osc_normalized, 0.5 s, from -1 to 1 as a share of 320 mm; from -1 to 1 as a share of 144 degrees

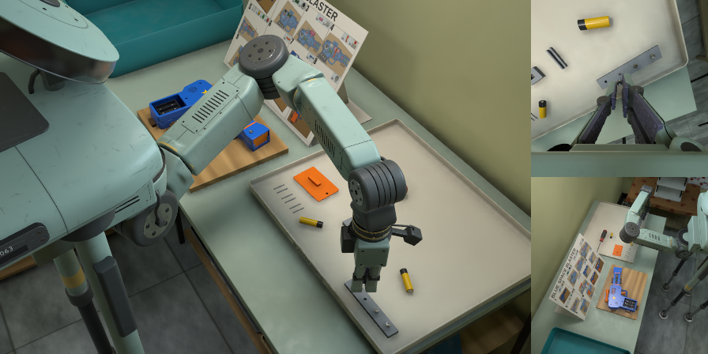R 492 -312 70, 0 0 -100, -63 -78 0, 8. Base. Camera -41 -734 1004, 43 56 -71, 78 -62 -3

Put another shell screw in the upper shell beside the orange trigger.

[0.003, 0.004, 0.038, 0.000, 0.000, 0.004, 1.00, 0.000, 0.000, 0.000]
